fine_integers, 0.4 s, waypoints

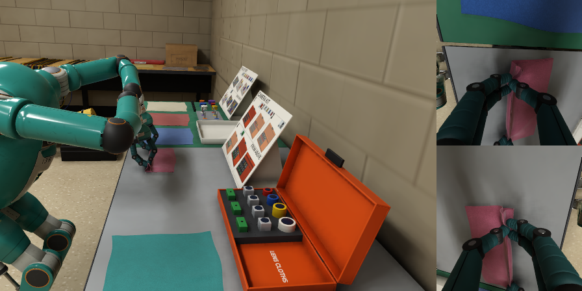R 468 4 27, 25 0 -97, -97 -1 -25, 0, tips 0 -7 145, 12 3 147, -12 4 147. L 466 177 27, 26 0 -97, 97 1 26, 0, tips 0 8 145, 12 -3 146, -12 -3 147. Base. Camera 560 -1168 518, 14 93 -34, 99 -13 5
46818,440,2697,-21042,20773,-2664,0,0,-749,14533,1152,306,14662,-1152,447,14675,46583,17668,2711,20730,20945,2723,0,0,792,14502,1152,-334,14600,-1152,-262,14667,0,0,0

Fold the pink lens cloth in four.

46700,440,2644,-20973,20722,-2697,0,0,-50,13982,1152,55,14262,-1152,96,14275,46353,17694,2544,20738,20966,2722,0,0,142,14052,1151,-186,14299,-1152,-60,14266,13,-5,0
